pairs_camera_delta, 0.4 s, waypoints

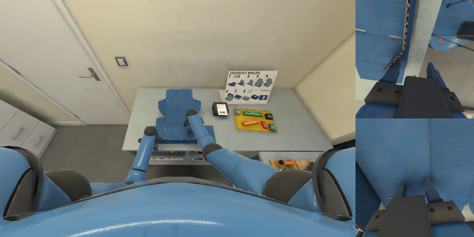R 92 91 993, 0 53 85, -2 -85 53, 49. L -161 201 897, 0 53 85, 1 85 -53, 69. Base. Head 0 58. Camera 904, 0 -53 -85

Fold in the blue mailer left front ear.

R: position x=+1 y=+6 z=+7 rotation rx=-0.6 ry=+0.0 rz=+0.1 grip=+1 | L: position x=+29 y=-22 z=+13 grip=+6 | base forward=+0 left=+0 turn_left=+0.0
